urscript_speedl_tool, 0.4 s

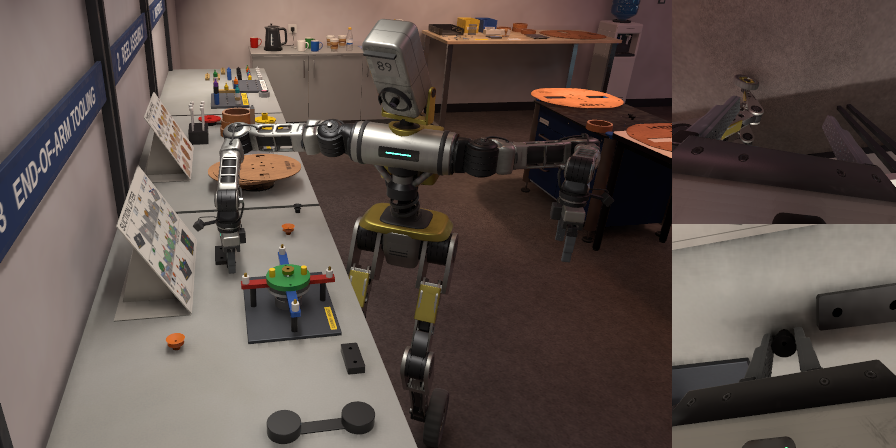R -286 859 1492, 0 100 0, -27 0 96, 28. L 599 690 1334, 0 100 0, -21 0 -98, 110. Base. Camera 877, 1 43 90, 100 -2 0

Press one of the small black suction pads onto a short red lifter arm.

speedl(in_tool([-0.002, -0.002, -0.025, 0.00, 0.00, 0.00]), a=5) # right
rq_move(223) # right
speedl(in_tool([0.000, 0.000, 0.000, 0.00, 0.00, 0.00]), a=5) # left
rq_move(0) # left
set_base([0.000, 0.000, 0.000])
